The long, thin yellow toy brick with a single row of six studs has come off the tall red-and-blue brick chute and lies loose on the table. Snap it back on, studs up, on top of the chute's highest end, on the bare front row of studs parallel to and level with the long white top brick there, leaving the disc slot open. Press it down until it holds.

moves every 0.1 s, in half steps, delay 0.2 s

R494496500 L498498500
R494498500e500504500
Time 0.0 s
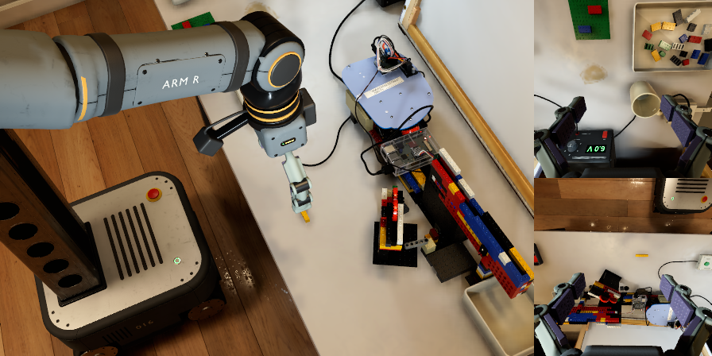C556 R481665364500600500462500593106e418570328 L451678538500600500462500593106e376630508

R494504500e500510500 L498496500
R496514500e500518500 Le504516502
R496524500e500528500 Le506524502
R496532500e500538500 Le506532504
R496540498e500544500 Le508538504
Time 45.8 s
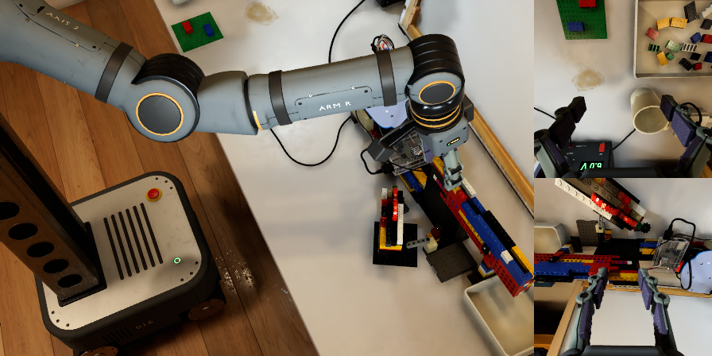C556 R538687379518598506461501592047e446635376 L451691539500600500462500593106e380660509

R494506494500496500500
R494506492500494502500
R492506494500498502500
R490506496500504502500
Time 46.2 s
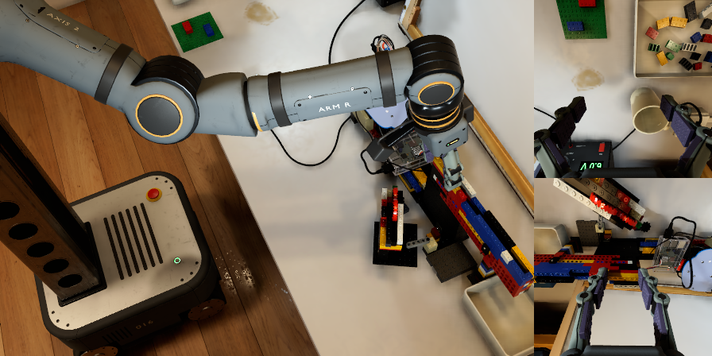C556 R538687379519598507462501593047e446636376 L451691539500600500462500593106e380660509

R492506496500508502500
R492506498500504502500
R492506500498498502500
R492506502498494502500
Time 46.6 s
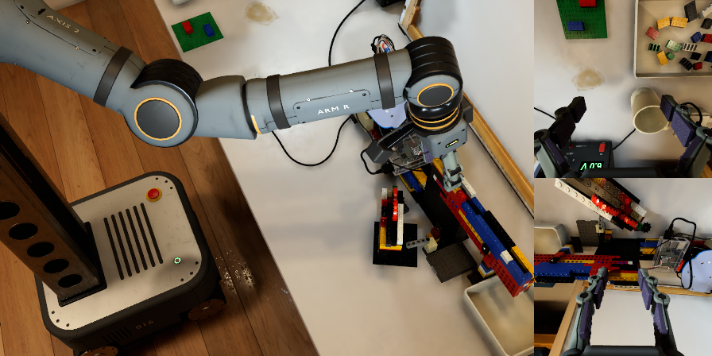C556 R538687378519598507462501593047e445636375 L451692539500600500462500593106e380660509

hold
R496506504500502502500
R496506504500506502500
R498508506
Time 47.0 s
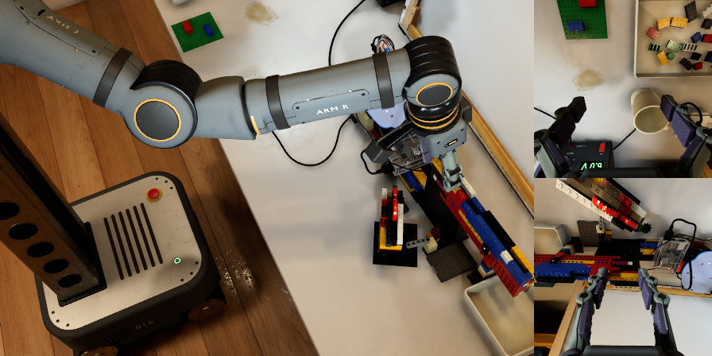C556 R537687378519598506461502592047e445636375 L451691538500600500462500593106e380660509

R500506506500500502500
R502506506500494502500
R502506504
R504506504502500500500
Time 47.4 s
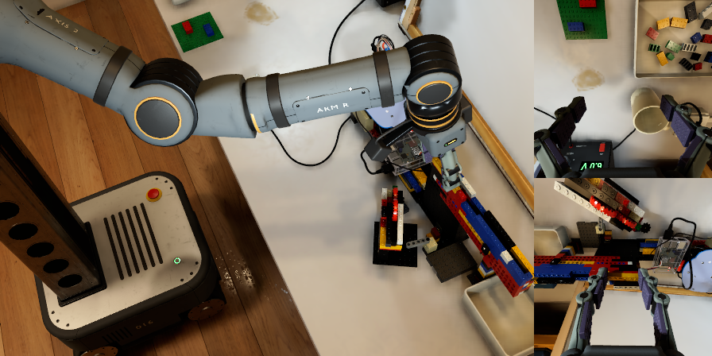C556 R537687379519598506463502593047e445636376 L451691539500600500462500593106e380660509

R502506502500506500500
hold
R500506498500500500500
R498506496502494500500
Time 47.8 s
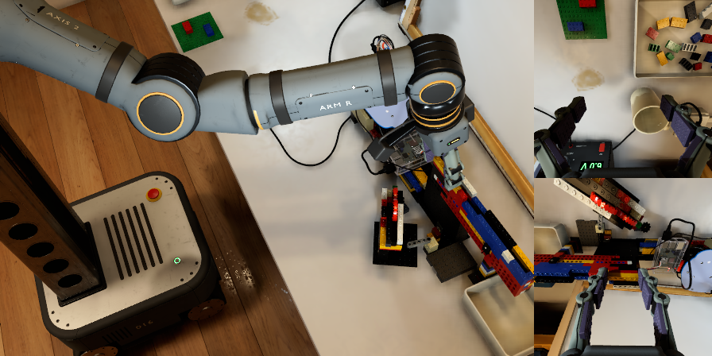C556 R538687379518598506462501593047e446635377 L451691539500600500462500593106e380660509

R496506494
R496506492500498500500
R494506492500504500500
R494506492498506502500
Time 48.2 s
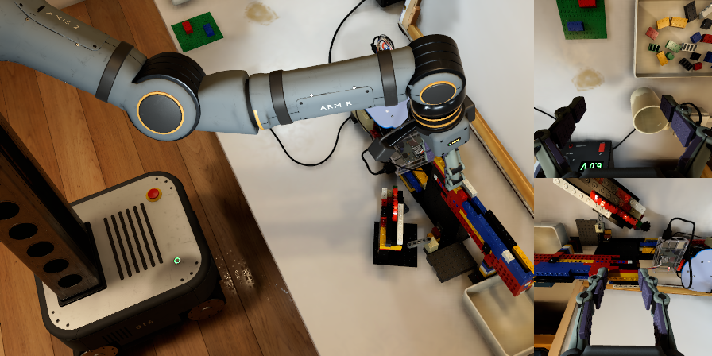C556 R538687379519598507461501592047e446635376 L451691539500600500462500593106e380660509

R492506492498504502500
R490506492498496502500
R490506492500494502500
R490506494500496502500
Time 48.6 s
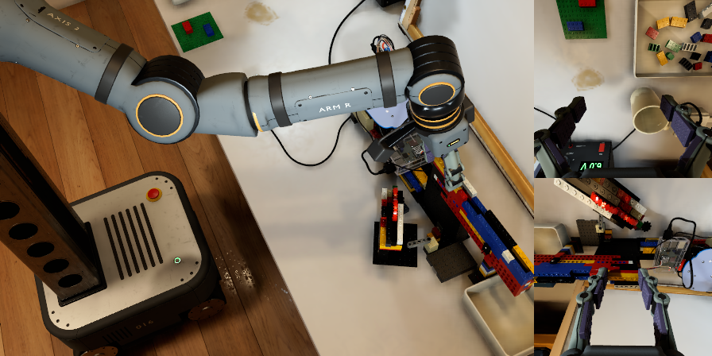C556 R538687379519598506463501593047e446635376 L451692539500600500462500593106e380660509

R490506498500504502500
R492506502500508502500
R494506502500506502500
R496508504500498502500
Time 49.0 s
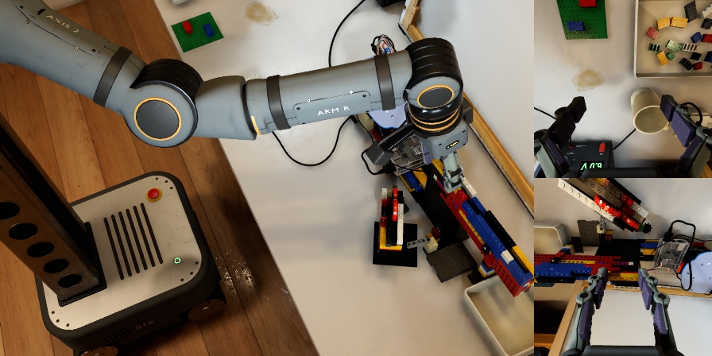C556 R538687378519598507461501592047e445636375 L451691539500600500462500593106e380660509

R496506504500494502500
R498506504
R498506506500500502500
R498506508500506502500
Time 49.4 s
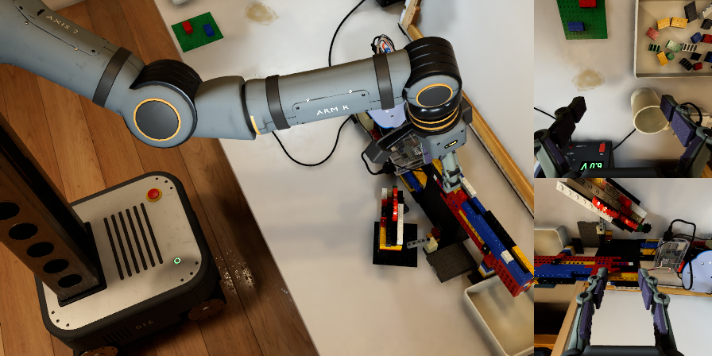C556 R537687378519598506462501592047e445636375 L451691538500600500462500593106e380660509

hold
R500506506500500500500
R500506506500494500500
hold
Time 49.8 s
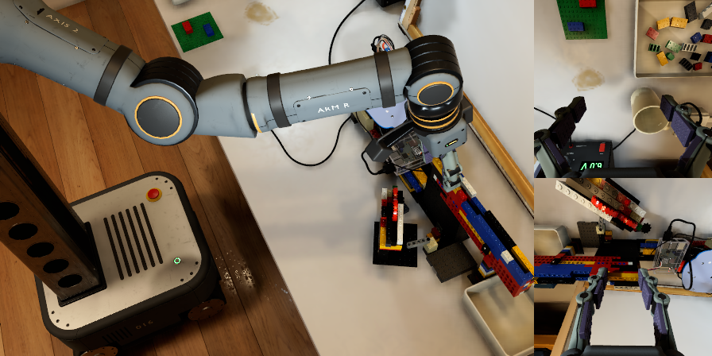C556 R538687378519598506463502593047e446636376 L451691539500600500462500593106e380660509

R498506504502498500500
R498506502502504500500
hold
R496506502500502502500
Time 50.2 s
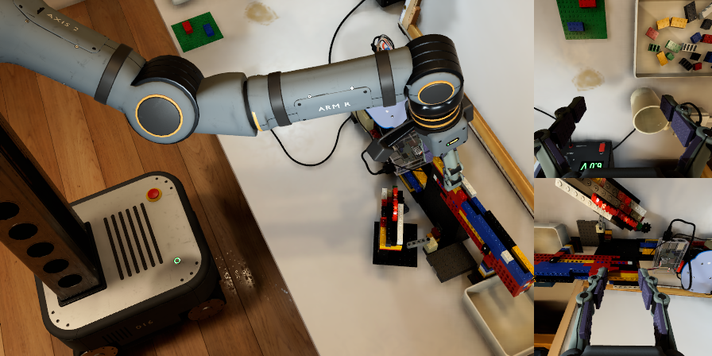C556 R538687379519598506461502592047e446635376 L451691539500600500462500593106e380660509

R496506500500496502500
R496506498500494502500
R494506498500498502500
R492506498500504500500
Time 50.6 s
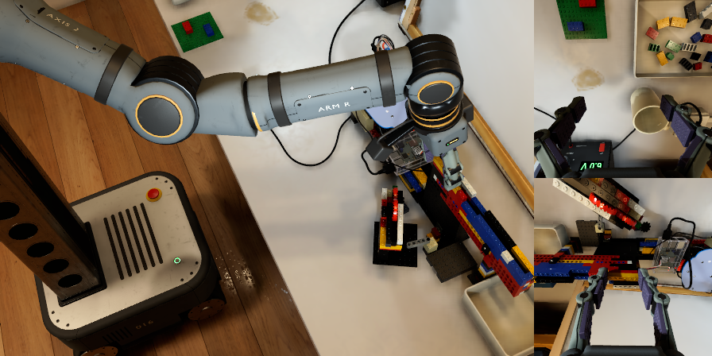C556 R538687379519598506462501593047e446636376 L451691539500600500462500593106e380660509

hold
R494506498
R494506498500498502500
R494506498500494502500
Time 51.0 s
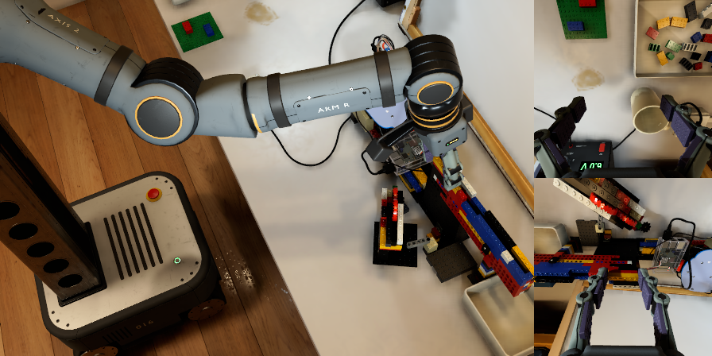C556 R538687379520598506462502593047e445636375 L451692539500600500462500593106e380660509

R496506498
R496506498500502502500
R498506498500506502500
hold
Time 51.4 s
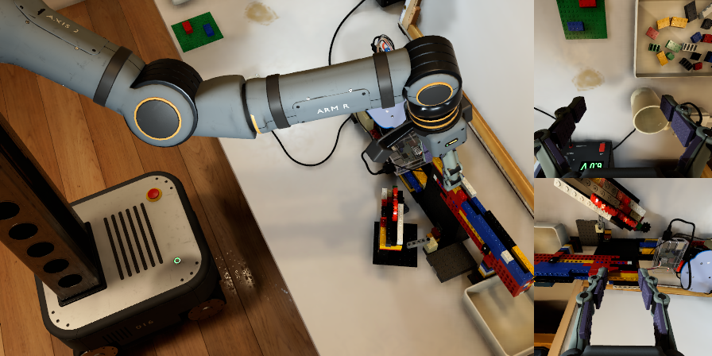C556 R538687379519598507461501592047e445636375 L451691539500600500462500593106e380660509

R498506496500500502500
R500506496500494502500
hold
R498506494500500500500
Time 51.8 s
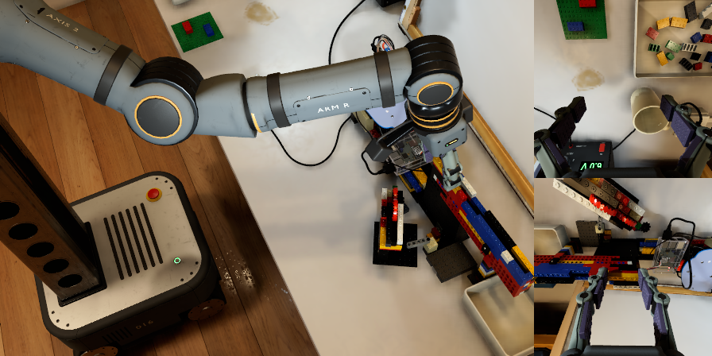C556 R538687379519598507463501593047e445636376 L451691539500600500462500593106e380660509

R496506496500506500500
R496506496
R496506496498502502500
R494506496498496502500
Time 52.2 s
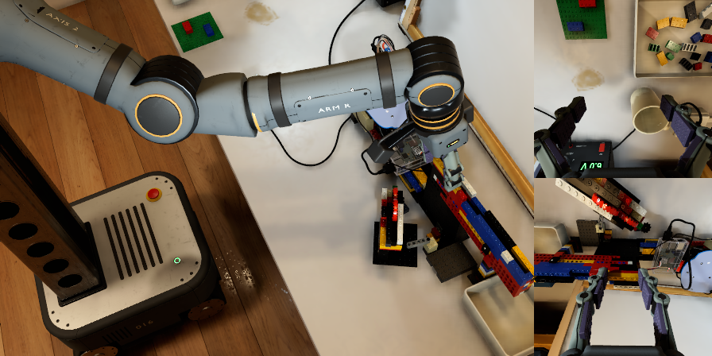C556 R538687378519598507461501592047e446635375 L451692539500600500462500593106e380660509

R494506498500494502500
R492506498500498502500
R492506500500504502500
R492506502500508502500
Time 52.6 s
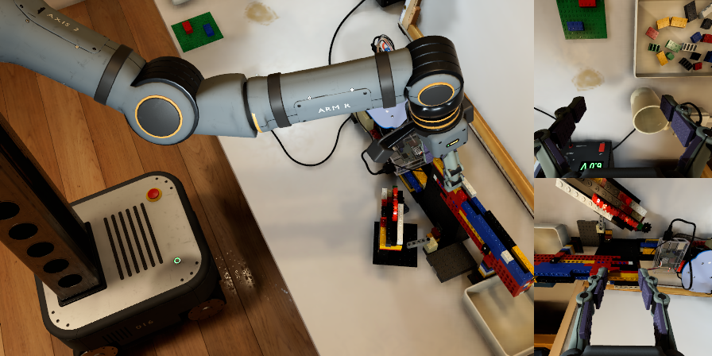C556 R538687378519598507461501592047e446636375 L451691539500600500462500593106e380660509

R494506504500504502500
R494506504500496502500
R494506504500492502500
R496506506500496502500
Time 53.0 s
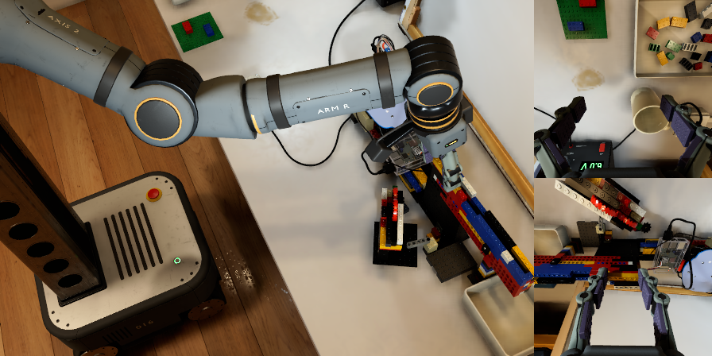C556 R538687378519598506463501593047e445636375 L451691539500600500462500593106e380660509

R498506506500502502500
R500506506500506502500
hold
R500506504
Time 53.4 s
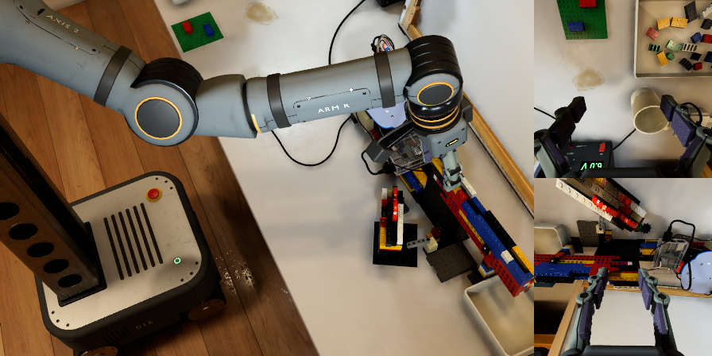C556 R538687379519598506461502592047e445636376 L451691538500600500462500593106e380660509

hold
hold
R498500502500498500500
R498500502500496500500
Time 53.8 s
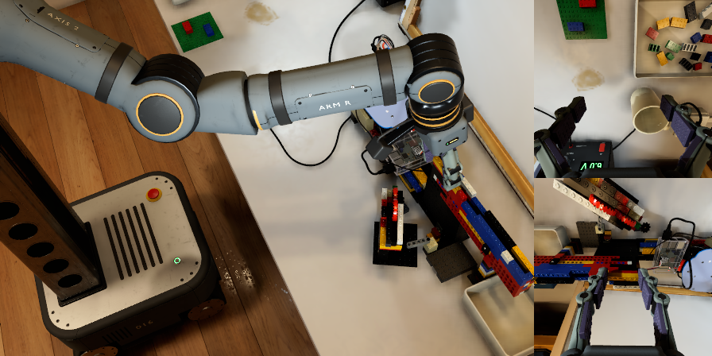C556 R538687379518598506463501593047e446635376 L451691539500600500462500593106e380660509

hold
R496498502
R496494502
R494492502
R494492504
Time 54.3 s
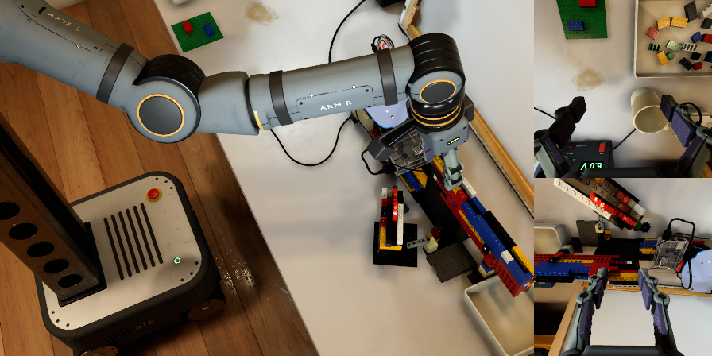C556 R538687379518598506462501592047e446635376 L451691539500600500462500593106e380660509

R494492506
R496492508
R496494510500498500500
R496494510
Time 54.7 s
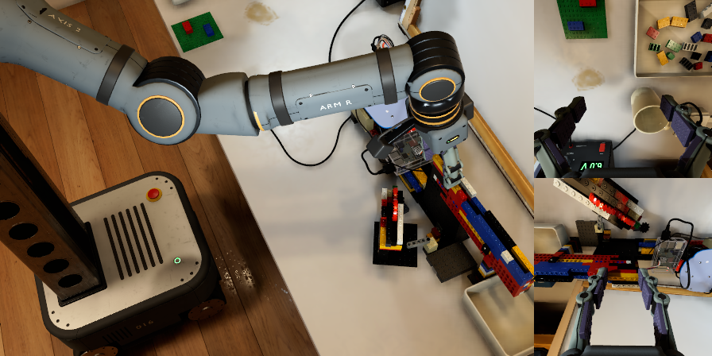C556 R538686379518598506462501592047e446636376 L451691539500600500462500593106e379660509

R496494510
hold
R496496504
hold
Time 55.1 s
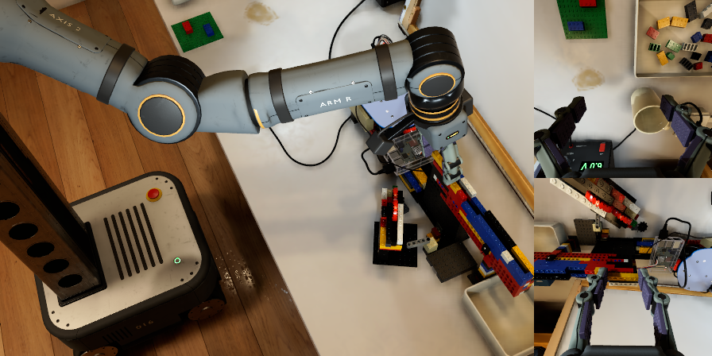C556 R538686381518598506461501592047e446636377 L451691538500600500462500593106e379660509

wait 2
R496498500
hold
R496500500
hold
R496500500
hold
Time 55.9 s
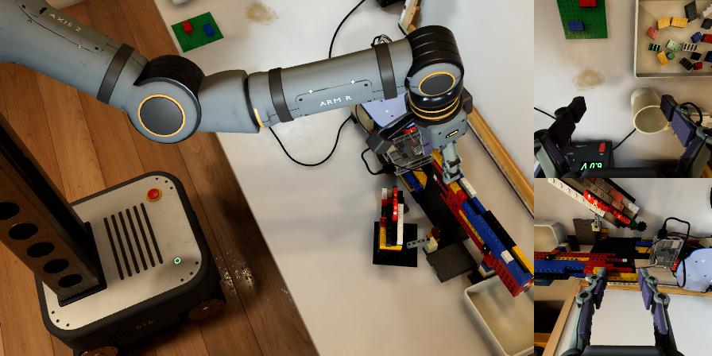C556 R538686381518598506461501592047e446636377 L451691539500600500462500593106e379660509

R498500500
hold
R500500500
hold
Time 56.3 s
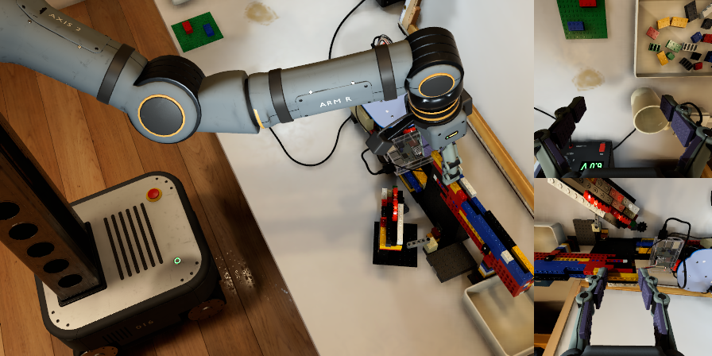C556 R538686381518598506461501592047e446636377 L451691539500600500462500593106e379660509

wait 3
R496498500
hold
R494500500
hold
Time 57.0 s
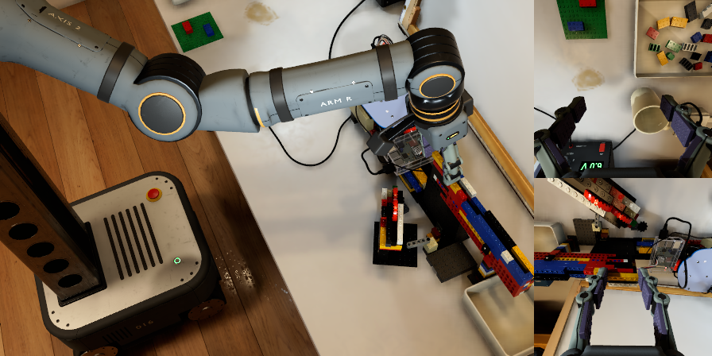C556 R538687381518598506461501592047e446636377 L451691539500600500462500593106e379660509

hold
hold
R496500500500500500500
R496504502
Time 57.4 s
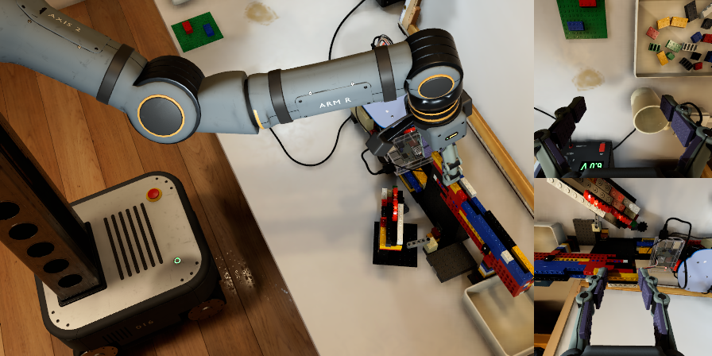C556 R538687381518598506461501592047e446636377 L451691539500600500462500593106e380660509

R496508502
R496512502
R496516500
hold
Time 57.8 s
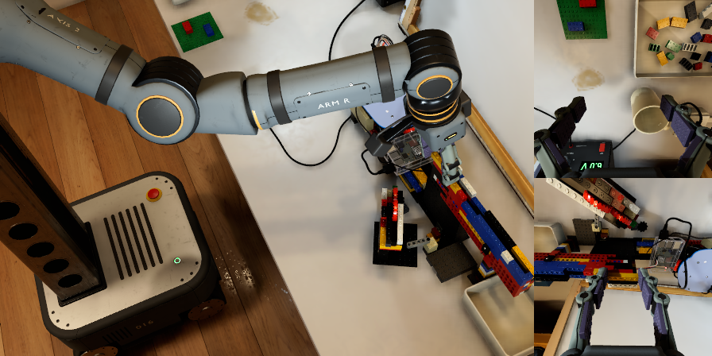C556 R537687381519598506461502592047e445636377 L451691539500600500462500593106e379660509

R498518500
R498520500
hold
hold
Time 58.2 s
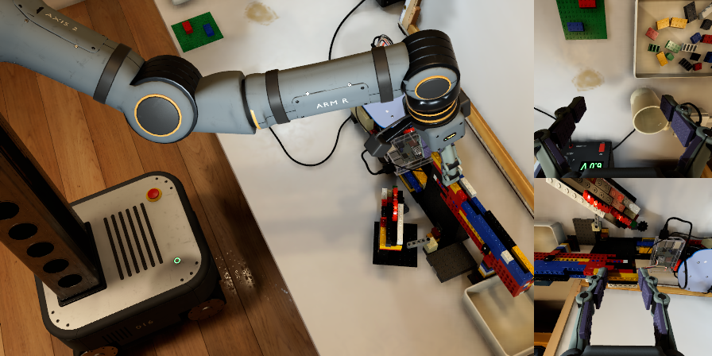C556 R537687381519598506461502592047e445636377 L451691539500600500462500593106e380660509

hold
hold
hold
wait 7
R500508500500500502500
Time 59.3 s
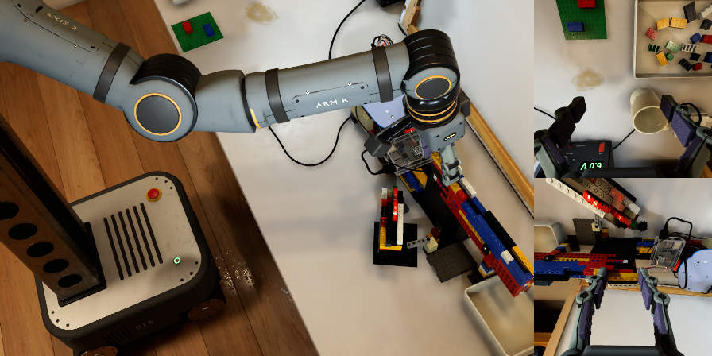C556 R537687381519598506461502592047e446636377 L451691539500600500462500593106e380660509

R498514500
hold
R496512502
hold
R496510502
R496508502
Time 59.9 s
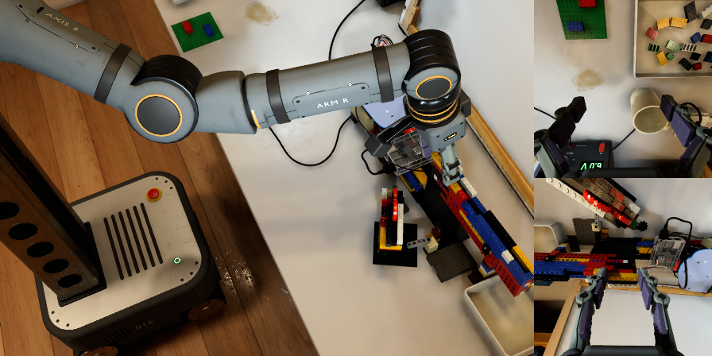C556 R538687381519598506461502592047e446636377 L451691539500600500462500593106e380660509

R496506502
R496504502
R496502502
hold
hold
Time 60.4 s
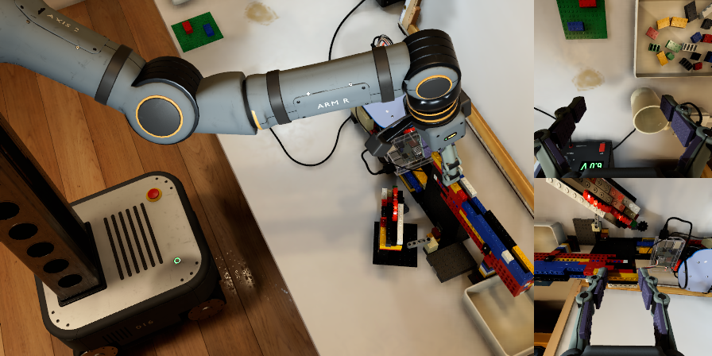C556 R538687381519598506461502592047e445636377 L451691539500600500462500593106e380660509

hold
R496500502
R496498500
R498496502
R498494502
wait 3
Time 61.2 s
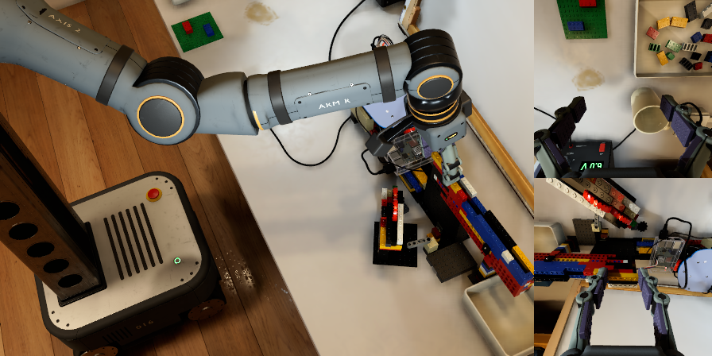C556 R538687381518598506461501592047e445636377 L451691539500600500462500593106e380660509

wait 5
R494494500
R494496500
hold
hold
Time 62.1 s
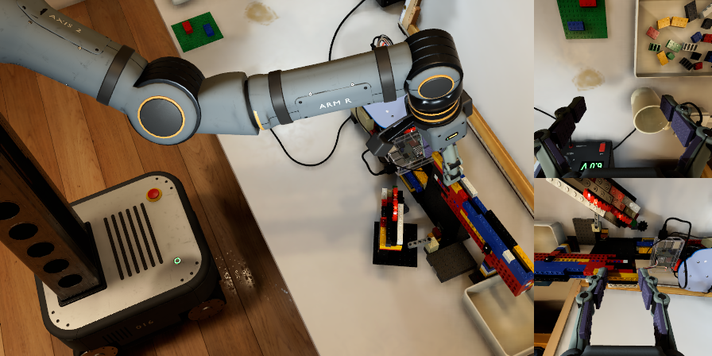C556 R538687381519598506461501592047e445636377 L451691538500600500462500593106e379660509

R494496500500500502522
hold
hold
R496498500500500500500
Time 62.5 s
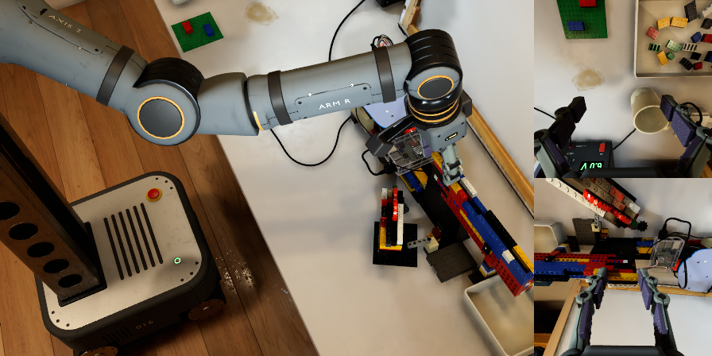C556 R538687381519598507461501592048e445636376 L451691539500600500462500593106e379660509

hold
hold
hold
hold
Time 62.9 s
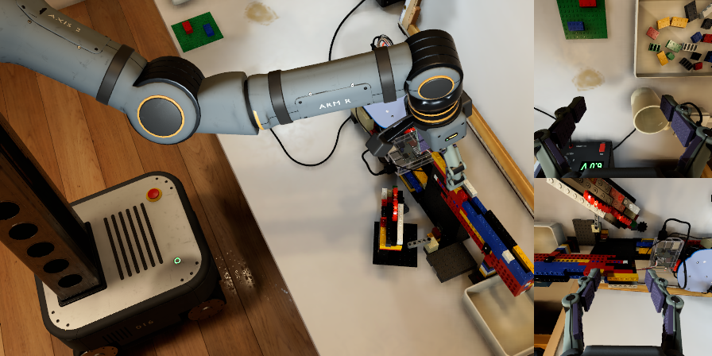C556 R538687381518598507461501592069e446636376 L451692538500600500462500593106e379660509

R494488502500500500537
R494478502
R492466500
R488460500
R484454499
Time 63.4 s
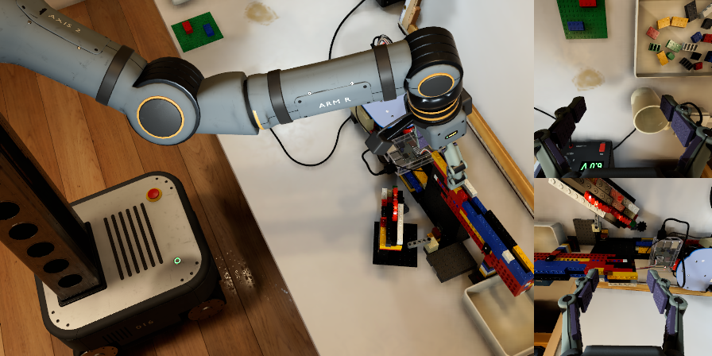C556 R537685381518598507461501592079e445636376 L451691538500600500462500593106e379660509

R480452497
R476452495
R470452495
R462454493
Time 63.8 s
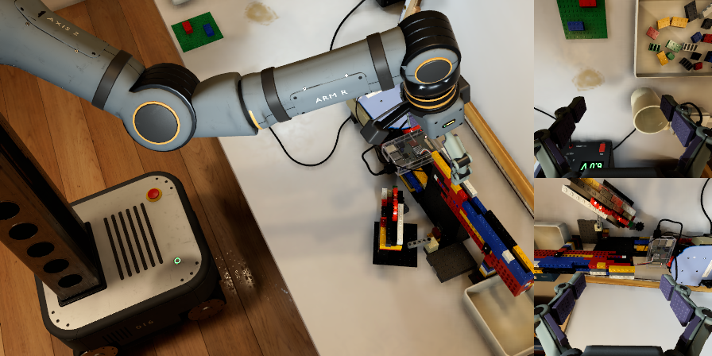C556 R535679380518598507461501592106e445636374 L451692539500600500462500593106e379660509

R456456489
R452462490
R448466490
R448474490
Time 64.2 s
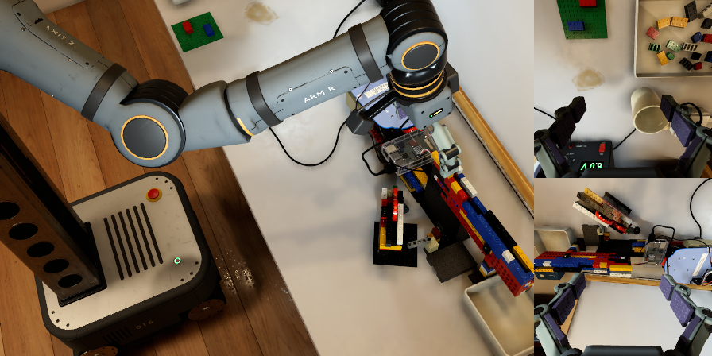C556 R530672379519598506461501592106e442637369 L451692539500600500462500593106e380660509

R448480490
R454486489
R462490491
R474492495
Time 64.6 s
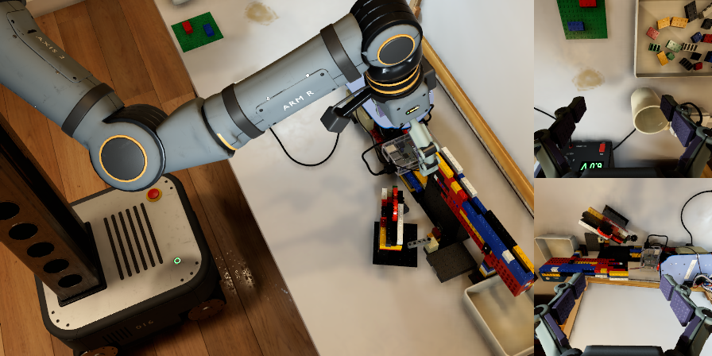C556 R522668378519598506461502592106e436638360 L451692539500600500462500593106e380660509

hold
R492496500
hold
hold
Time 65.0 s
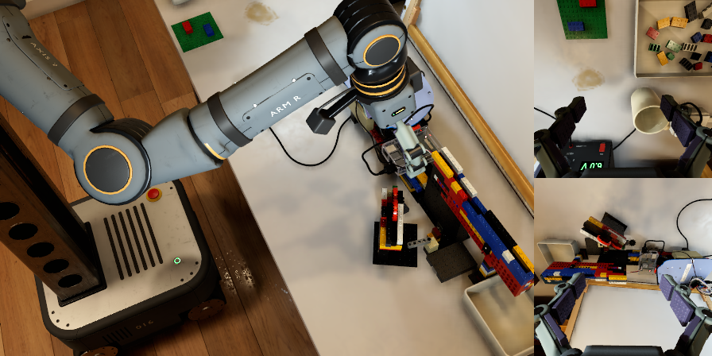C556 R519667377518598507461501592106e433637355 L451691538500600500462500593106e380660509

hold
hold
hold
hold
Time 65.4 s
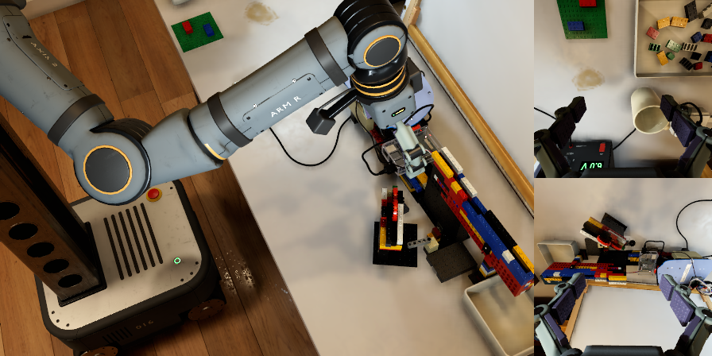C556 R519667377518598507461501592106e433637355 L451691538500600500462500593106e380660509

hold
hold
hold
hold
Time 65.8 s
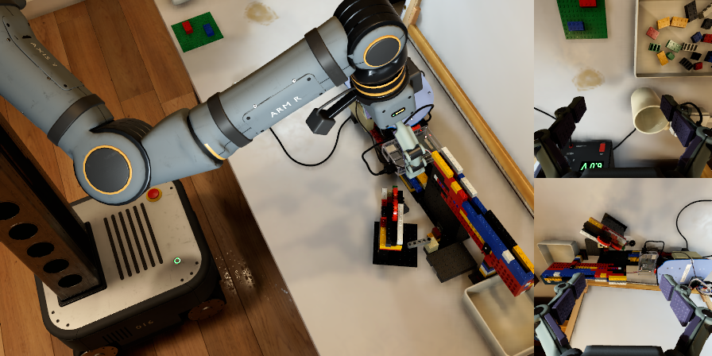C556 R519667376518598507461501592106e433637355 L451691538500600500462500593106e380660509

done
